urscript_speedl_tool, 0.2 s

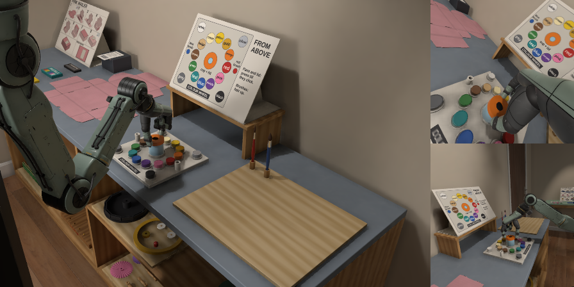R -191 745 1290, 2 100 3, 45 -3 89, 34, tips 19 18 149, 20 89 150, 8 54 76, -13 52 67. Base. Camera 831, 1 51 86, 100 -2 0

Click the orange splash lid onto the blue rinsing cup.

speedl(in_tool([0.005, -0.002, 0.020, 0.00, 0.00, 0.00]), a=5)
rq_move(212)
set_thumb([0.000, 0.008, 0.000])
set_index([0.000, 0.000, 0.000])
set_middle([0.000, 0.000, 0.000])
set_ring([0.000, 0.000, 0.000])
set_base([0.000, 0.000, 0.00])
